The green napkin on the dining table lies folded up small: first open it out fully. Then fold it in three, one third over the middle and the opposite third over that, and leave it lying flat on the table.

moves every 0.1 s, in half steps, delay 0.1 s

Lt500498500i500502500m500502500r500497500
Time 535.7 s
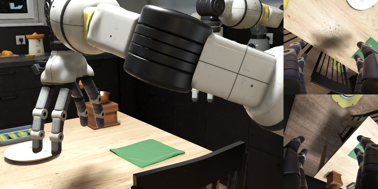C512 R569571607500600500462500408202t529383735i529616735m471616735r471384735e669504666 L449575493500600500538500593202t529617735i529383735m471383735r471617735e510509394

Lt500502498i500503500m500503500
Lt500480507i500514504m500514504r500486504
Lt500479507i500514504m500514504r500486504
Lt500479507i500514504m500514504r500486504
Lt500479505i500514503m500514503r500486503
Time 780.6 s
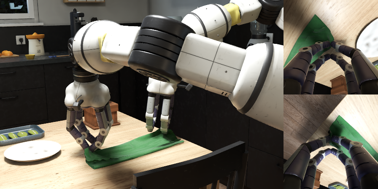C512 R515605592489599505479503402000t529489736i529514735m471509736r471491736e632488622 L453605553501599514403498522000t529510735i529486735m471490736r471509736e511513437

R496524498496500500500t500522489i500469485m500469484r500531484 L501522502
R500516493t500517492i500476489m500476488r500524488 L502518496499500503500
R502512496t500514494i500482493m500481492r500519492 L502512496
R502508499 L502506499
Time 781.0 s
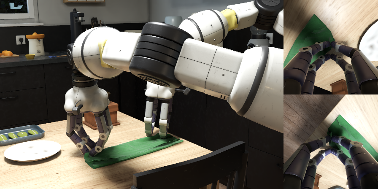C512 R514609592490599502479500402000t529489736i529514735m471510736r471490736e630493625 L454609553502599512403500522000t529510735i529486735m471490736r471509736e511517442

hold
Rt500516493i500478491m500477489r500522489
Rt500518492i500475489m500474488r500526488
Rt500520490i500472487m500471485r500529485
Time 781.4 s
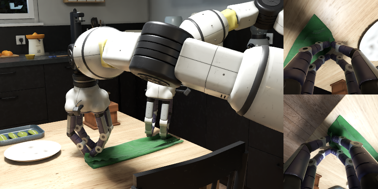C512 R514610592490599502479500402000t529489736i529514735m471510736r471490736e630493625 L454609553502599512403499522000t529510735i529486735m471490736r471509736e511517442

Rt500522489i500469485m500468483r500532483
Rt500524488i500466484m500465482r500535482
Rt500526487i500465482m500464480r500536480
hold
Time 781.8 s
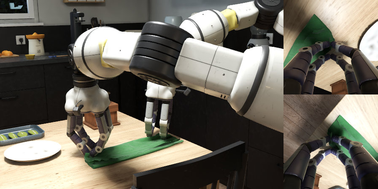C512 R514610592490599502479500402000t529489736i529514735m471509736r471490736e630493625 L454609553502599512403499522000t529510735i529486735m471490736r471509736e511517442

hold
Rm500464481r500536481
hold
hold
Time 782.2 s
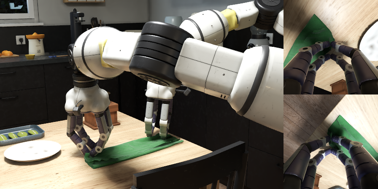C512 R514610592490599502479500402000t529489736i529514735m471509736r471491736e630493625 L454609553502599512403499522000t529510735i529486735m471490736r471509736e511517442

R499504503 L498504501
R500504504t500519490i500473486m500473485r500527485 L496504500499500498500t500482491i500528486m500527485r500473485
R502504508t500499496i500495495m500497494r500503494 L494504501t500500496i500507494m500505493r500496493
R501504509t500483499i500516499m500520498r500481498 L492504502t500517499i500487499m500484498r500517498
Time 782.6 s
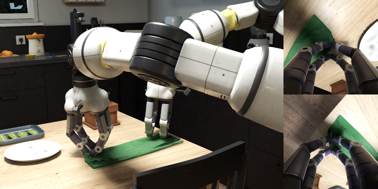C512 R514610592490599502479500402000t529489735i529514735m471509736r471490736e630493625 L453609553503599511403500522000t529510735i529486735m471490735r471509735e511517442

R501502509t500477500i500522501m500523500r500477500 L494502501t500521500i500481500m500479500r500523500
R502500508t500477501i500524502m500523502r500477502 L494500501t500520501i500479502r500520502
R502500508t500484501i500513501r500488501 L494500501t500511501i500488501
R501502506t500495500i500507500 L494502501t500502500i500496500
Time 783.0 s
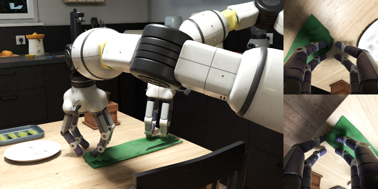C512 R515610594490599502479500402044t529464734i529534734m471532734r471468734e631493626 L452610554503599511403500522038t529532734i529469734m471470734r471530734e511518444

R501502506t500502500i500504501m500501500 L494502501
R501502506t500504500 L494502501t500498500i500501501m500499500
R500502507i500501501 L494502501
R501502509 L494502501
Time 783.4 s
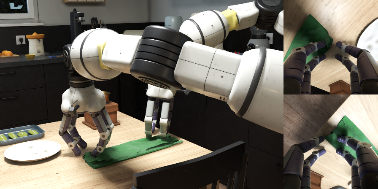C512 R515610595490599502479500402048t529464734i529538734m471535735r471465734e632493627 L450610554503599511403500522040t529532734i529467734m471468735r471531734e511519445

R502502508i500499501 L494502501
R501502506i500498500 L494502501
R500502504i500497500
Ri500497500 Li500501500
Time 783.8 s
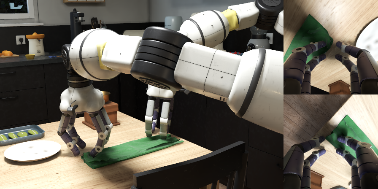C512 R515610597490599502479500402047t529465734i529537735m471535735r471465734e632493628 L449610554503599511403501522039t529532734i529468735m471468735r471531734e511520446

L498502501
Ri500498500
hold
hold
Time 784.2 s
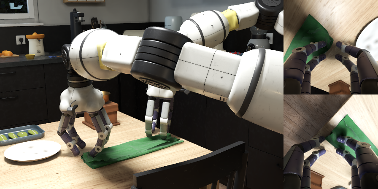C512 R515610597490599502479500402045t529465734i529535735m471535735r471465734e632493628 L449610554503599511403500522038t529532734i529468735m471468735r471531734e511520447

R500500500 L498500501
R500488500i500499500 L498488501
R500472500i500499500 L498472501
R500450500 L500452500
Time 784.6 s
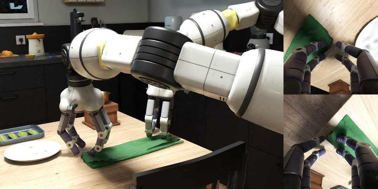C512 R515608597490599502479500402044t529465734i529534735m471535735r471465734e633493628 L449608554503599511403500522038t529532734i529469735m471468735r471531734e511519447

R504436500i500501500 L501438497
R510424497i500501500 L499426491
R520414495 L499416482
R536416490 L497418469
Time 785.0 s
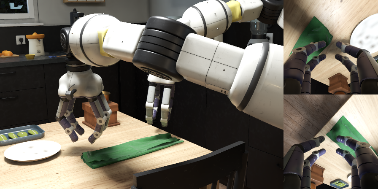C512 R517594596489599502479500402044t529465734i529535735m471535735r471465734e636487627 L449594553502599512403500522038t529532734i529469735m471468735r471531734e513514446

R548428487 L495426456
R554450486 L492446449e502468461
R551468488 L493466450e500476458
R531488493 L497486472e500490477
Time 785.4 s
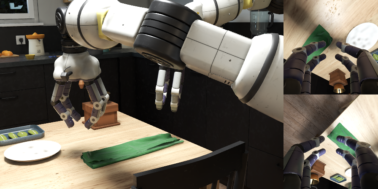C512 R527579594488599503479500402044t529465734i529535735m471535735r471465734e646477629 L448579543502599512403499522038t529532734i529469735m471468735r471531734e514506439

R511500498
L499504503499500498500
hold
hold
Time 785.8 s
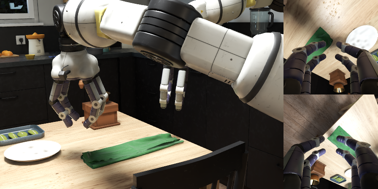C512 R530579593489599502479500402044t529465734i529535735m471535735r471465734e649475630 L447579541502599512403500522038t529532734i529469735m471468735r471531734e514505435

R485510495499486498500t500497500i500503500m500503500r500497500 L513512506500510500500i500501500m500501500
R470524490499470498500 L523526512500518500500t500497500i500505499m500505499r500495499
R468534486500466500500 L526536512500522500500t500501500i500501500m500501500r500500501
R471536487501466502500 L528536511499524498500t500497500i500505499m500505499r500495499
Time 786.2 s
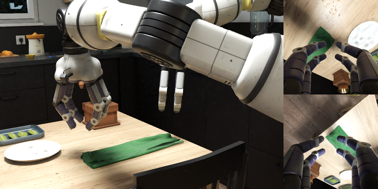C512 R526582592490600500494500400049t529462734i529537735m471537735r471463734e645479630 L451582543503599512405500531034t529531734i529471734m471470734r471530734e513505435

R478534487501466502500e477528500 L526534508500524500500t500500501i500498500m500498500r500502500
R479538489501468502500e480528502 L521538508500526500500r500501500
R484540489499468503500e482530509 L516544504502526499500
R488540491498466501500 L514544503501524497500
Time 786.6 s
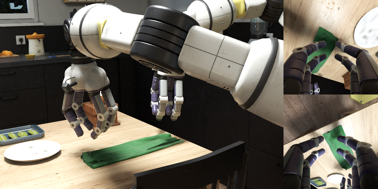C512 R521590589490600498520500402050t529462734i529538735m471538735r471462735e639487630 L456590545505599510413499549035t529531735i529470734m471470734r471530734e512509435

R493540492498468501500 L509542499501522497500
R498542492501468502500 L509540499500522500500
R499542491501468502500 L506538499500520500500
R500538493498472501500 L503530498500516500500
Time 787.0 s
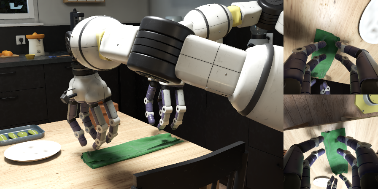C512 R520599587491600496545500411050t529462734i529538735m471538735r471462735e636494633 L459600545508599509423500564036t529531735i529470734m471469734r471530734e510514434

R501532497498484501500 L500526500
R502530499 L498528504502502499500
R500524500 L496524505
R500522500 L495520503
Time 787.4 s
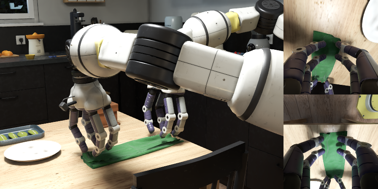C512 R520606586491599494554500416050t529462734i529538735m471538735r471462735e634499635 L458606545509599509427500568036t529531735i529470734m471469734r471530734e509517434

R500518500 L496516505
R500514500 L498516504
R500512500 L498512501
R500508500 L498508501
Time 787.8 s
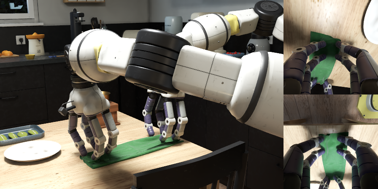C512 R520610586491599494553500415050t529462734i529538735m471538735r471462735e634501635 L458609546509599509427500568035t529531735i529469734m471469734r471530734e508520436

hold
L500504500t500501499
hold
hold
